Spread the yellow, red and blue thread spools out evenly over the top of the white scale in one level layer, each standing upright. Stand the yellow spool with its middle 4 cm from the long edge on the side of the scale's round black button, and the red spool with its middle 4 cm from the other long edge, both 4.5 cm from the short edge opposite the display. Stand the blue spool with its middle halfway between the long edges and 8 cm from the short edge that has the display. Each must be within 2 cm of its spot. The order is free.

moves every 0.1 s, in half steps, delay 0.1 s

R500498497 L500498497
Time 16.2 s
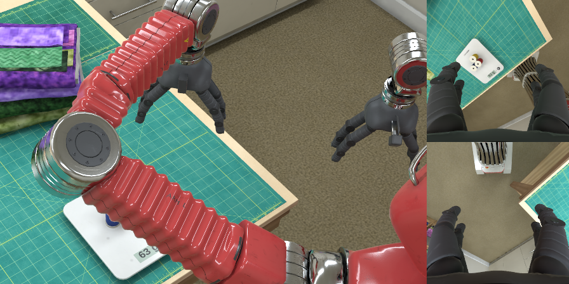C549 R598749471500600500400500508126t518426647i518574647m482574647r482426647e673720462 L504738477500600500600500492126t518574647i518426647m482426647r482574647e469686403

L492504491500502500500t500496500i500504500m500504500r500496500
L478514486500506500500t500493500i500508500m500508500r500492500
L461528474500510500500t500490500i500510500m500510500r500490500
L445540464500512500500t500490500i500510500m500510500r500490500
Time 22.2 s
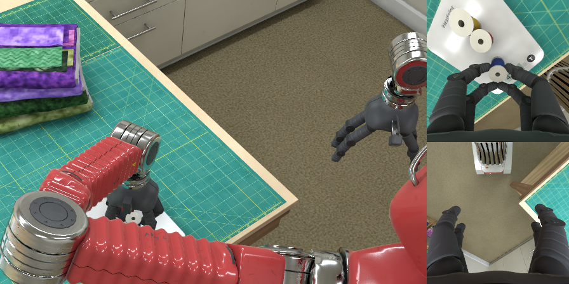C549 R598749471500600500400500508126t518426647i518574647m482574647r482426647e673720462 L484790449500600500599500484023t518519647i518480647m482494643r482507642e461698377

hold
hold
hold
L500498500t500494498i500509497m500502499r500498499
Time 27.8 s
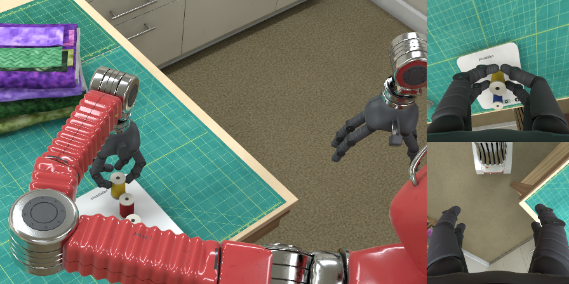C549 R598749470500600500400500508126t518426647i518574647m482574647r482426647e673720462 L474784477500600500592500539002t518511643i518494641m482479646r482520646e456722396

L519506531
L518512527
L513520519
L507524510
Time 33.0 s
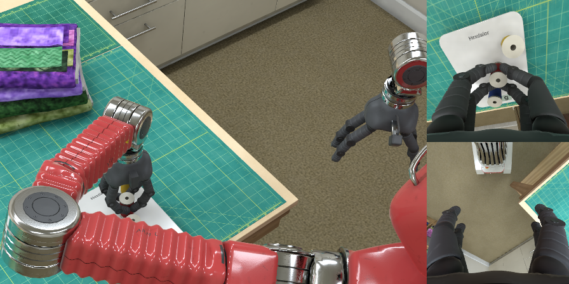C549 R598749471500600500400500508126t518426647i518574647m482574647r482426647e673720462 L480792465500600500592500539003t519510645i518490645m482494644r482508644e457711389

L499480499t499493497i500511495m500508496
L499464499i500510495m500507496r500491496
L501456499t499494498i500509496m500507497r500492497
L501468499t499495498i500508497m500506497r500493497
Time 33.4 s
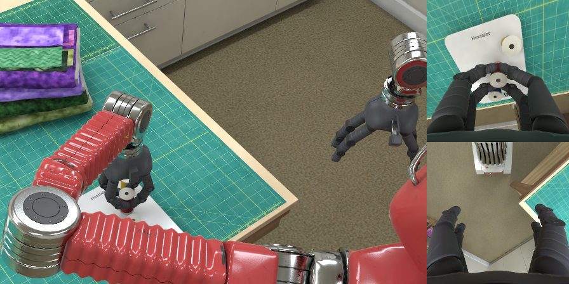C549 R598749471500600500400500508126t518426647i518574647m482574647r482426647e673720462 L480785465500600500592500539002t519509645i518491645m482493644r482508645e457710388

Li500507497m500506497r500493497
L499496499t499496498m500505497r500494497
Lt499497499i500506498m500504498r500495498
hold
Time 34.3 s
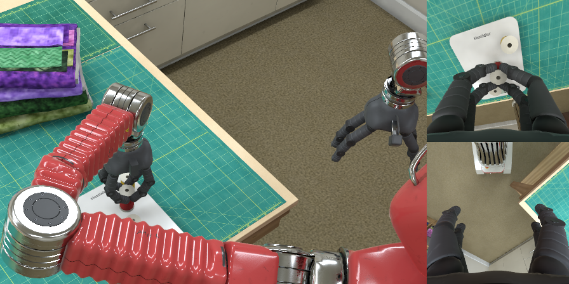C549 R598749471500600500400500508126t518426647i518574647m482574647r482426647e673720462 L480783465500600500592500539003t519510645i518491645m482493644r482509645e457709388

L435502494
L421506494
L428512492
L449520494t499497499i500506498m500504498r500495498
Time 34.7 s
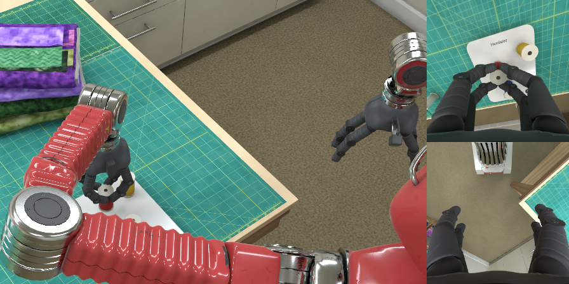C549 R598749471500600500400500508126t518426647i518574647m482574647r482426647e673720462 L468784464500600500592500539003t519510645i518490645m482493645r482509645e458706385

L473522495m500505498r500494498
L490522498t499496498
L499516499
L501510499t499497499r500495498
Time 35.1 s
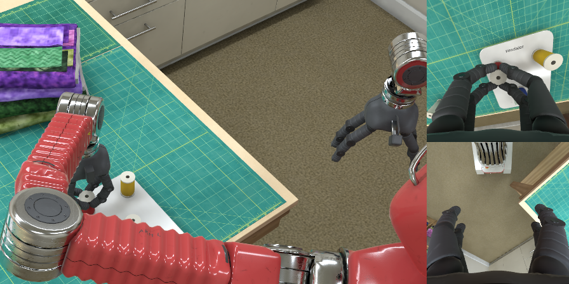C549 R598749471500600500400500508126t518426647i518574647m482574647r482426647e673720462 L461788464500600500592500539003t519510645i518491645m482493644r482509645e458706385

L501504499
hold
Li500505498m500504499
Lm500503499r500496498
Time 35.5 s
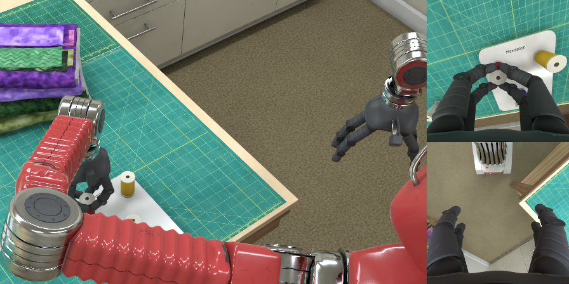C549 R598749470500600500400500508126t518426647i518574647m482574647r482426647e673720462 L461790464500600500592500539003t519509645i518491645m482493644r482509645e458707385

Lt499498499i500504498
L500502500t499506501i500496501m500494501r500505501
Lt499521502i500480502m500479502r500520502
Lt499529502i500470502m500468502r500530502
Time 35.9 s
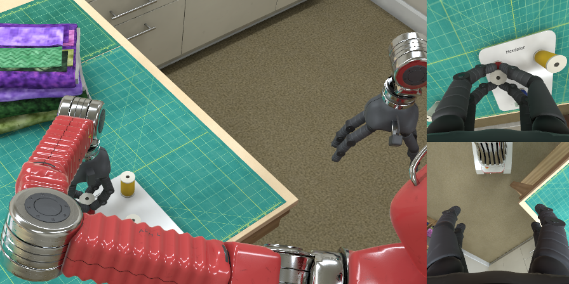C549 R598749471500600500400500508126t518426647i518574647m482574647r482426647e673720462 L461790464500600500592500539004t519510645i518490645m482492645r482509645e458707385

L500500497t500524500i500473501m500472501r500527501
L500498497
hold
L500496500
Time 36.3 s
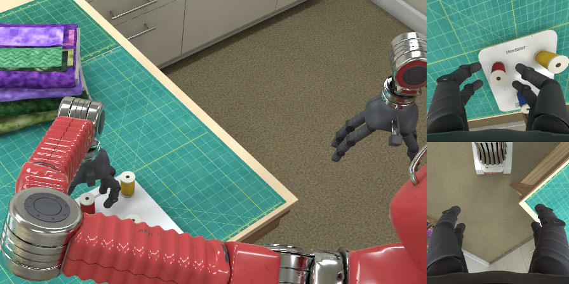C549 R598749471500600500400500508126t518426647i518574647m482574647r482426647e673720462 L461791463500600500592500539062t518539647i518461647m482461647r482538647e458707385

L500492500
L500484500
L500474497
L500464497
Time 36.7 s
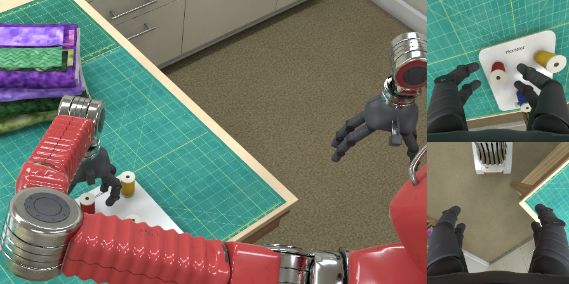C549 R598749471500600500400500508126t518426647i518574647m482574647r482426647e673720462 L461789464500600500592500539066t519541646i518459647m482459647r482541647e458706385

L501454499
L500436500
L499422499
L499412499
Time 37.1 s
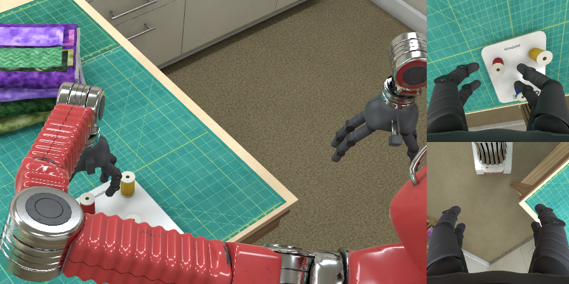C549 R598749471500600500400500508126t518426647i518574647m482574647r482426647e673720462 L461780464500600500592500539066t519541646i518459647m482459647r482541647e459704383

L501412499
L501426499
L500444500e501498499
L499470499e499504499
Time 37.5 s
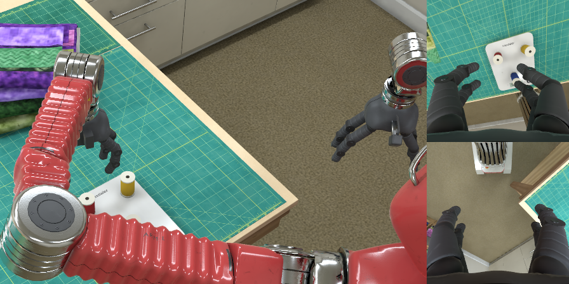C549 R598749471500600500400500508126t518426647i518574647m482574647r482426647e673720462 L461761464500600500592500539066t519541646i518459647m482459647r482541647e460700381

hold
hold
hold
hold
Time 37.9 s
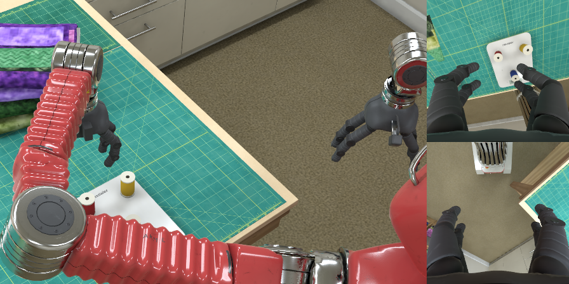C549 R598749471500600500400500508126t518426647i518574647m482574647r482426647e673720462 L461759463500600500592500539066t519541646i518459647m482459647r482541647e460700381

hold
hold
L501496499
hold
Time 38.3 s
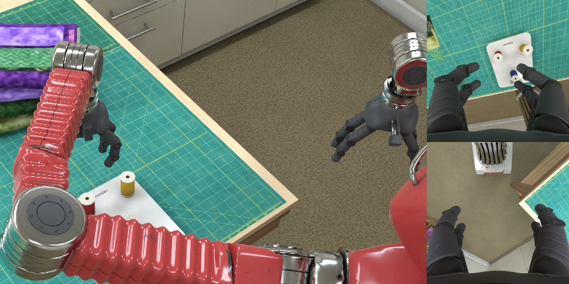C549 R598749471500600500400500508126t518426647i518574647m482574647r482426647e673720462 L461759463500600500592500539066t519541646i518459647m482459647r482541647e460701381

hold
hold
hold
hold
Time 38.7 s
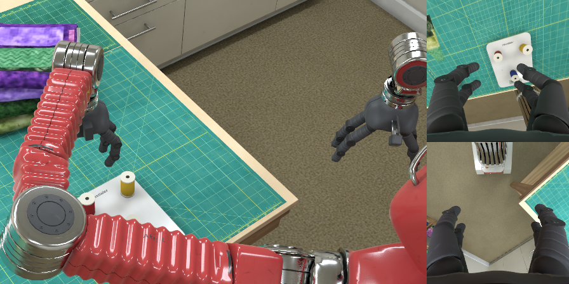C549 R598749471500600500400500508126t518426647i518574647m482574647r482426647e673720462 L461759464500600500592500539066t519541646i518459647m482459647r482541647e460701381

hold
hold
hold
hold
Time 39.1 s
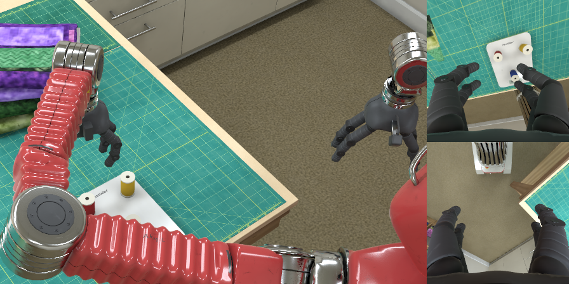C549 R598749471500600500400500508126t518426647i518574647m482574647r482426647e673720462 L461759464500600500592500539066t519541646i518459647m482459647r482541647e460701381

done
